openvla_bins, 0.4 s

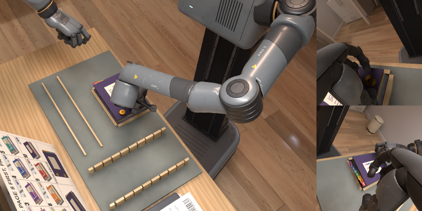R -289 -215 1228, -6 56 83, 93 33 -15, 18, tips 17 22 108, 26 70 109, 6 44 75, -13 40 66. L -69 -6 1260, -6 54 84, -23 81 -54, 18, tips 17 -22 108, 26 -71 109, 6 -43 74, -13 -40 66. Camera 1091, 6 -56 -83

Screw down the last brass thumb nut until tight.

128 128 128 128 128 128 48 128 128 128 128 128 128 128 128 128 128 128 128 127 129 127 132 98 83 49 128 128 128 128 128 128 128 128 128 128 128 128
